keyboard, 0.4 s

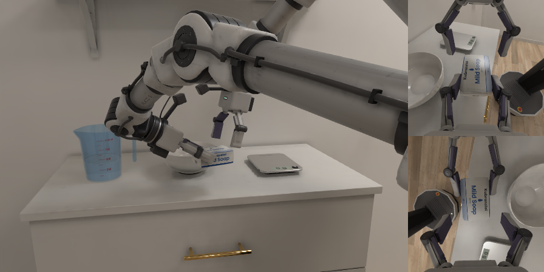R 50 209 796, -23 97 -11, -40 1 91, 96. L -3 230 772, 79 50 35, 41 0 -91, 60. Camera 334, 0 23 97, 100 1 0

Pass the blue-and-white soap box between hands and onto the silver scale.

R> a6 f24 s3 L> x10
